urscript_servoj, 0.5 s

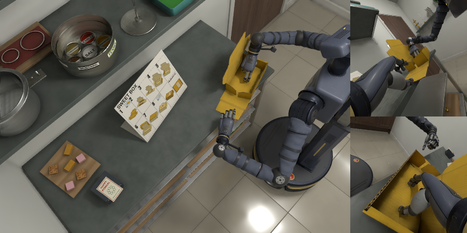R joints 51 20 -51 100 80 -86 -40, 445 12 836, 0 1 -100, -24 97 1, 72, tips 17 4 124, 20 90 125, 4 91 124, -12 31 64, -21 38 54. L joints -24 47 30 103 132 -80 -81, 362 338 859, 26 -66 -71, -24 66 -71, 41, tips 15 -39 124, 21 -104 125, 4 -87 117, -11 -78 113, -27 -64 98. Torso joints 599. Base. Camera 43 1029 2392, 34 -31 -89, -79 -61 -9
servoj([0.8972, 0.3567, -0.8983, 1.7440, 1.4034, -1.5043, -0.6993]) # right
rq_move(64) # right
set_thumb([0.017, 0.004, 0.124]) # right
set_index([0.020, 0.090, 0.125]) # right
set_middle([0.004, 0.091, 0.124]) # right
set_ring([-0.012, 0.031, 0.064]) # right
set_little([-0.021, 0.038, 0.054]) # right
servoj([-0.4107, 0.8177, 0.5267, 1.8035, 2.3095, -1.3944, -1.4178]) # left
rq_move(146) # left
set_thumb([0.015, -0.039, 0.124]) # left
set_index([0.021, -0.104, 0.125]) # left
set_middle([0.004, -0.087, 0.117]) # left
set_ring([-0.011, -0.078, 0.113]) # left
set_little([-0.027, -0.064, 0.098]) # left
set_torso([0.599])
set_base([0.000, 0.000, 0.0000])

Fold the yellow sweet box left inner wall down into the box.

servoj([0.8922, 0.3589, -0.9031, 1.7385, 1.3990, -1.5044, -0.7041]) # right
rq_move(63) # right
set_thumb([0.018, 0.003, 0.124]) # right
set_index([0.021, 0.091, 0.126]) # right
set_middle([0.005, 0.091, 0.125]) # right
set_ring([-0.012, 0.032, 0.064]) # right
set_little([-0.021, 0.037, 0.055]) # right
servoj([-0.5861, 0.4924, 0.6719, 1.8124, 2.3758, -1.4274, -1.5960]) # left
rq_move(134) # left
set_thumb([0.015, -0.040, 0.124]) # left
set_index([0.021, -0.105, 0.125]) # left
set_middle([0.004, -0.096, 0.122]) # left
set_ring([-0.011, -0.088, 0.118]) # left
set_little([-0.025, -0.069, 0.102]) # left
set_base([0.000, 0.000, 0.0002])
